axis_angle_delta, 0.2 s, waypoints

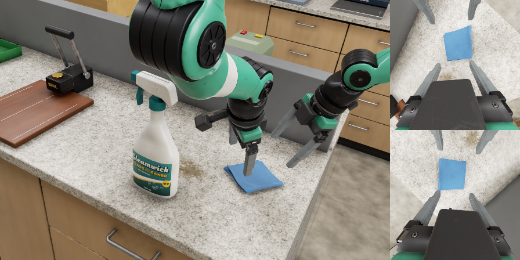R 141 -57 91, 31 25 -92, 94 2 33, 73. L 139 55 91, 32 -24 -92, -95 -2 -33, 73. Base. Camera -428 404 575, 77 -32 -55, -33 -94 8

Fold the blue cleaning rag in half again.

done
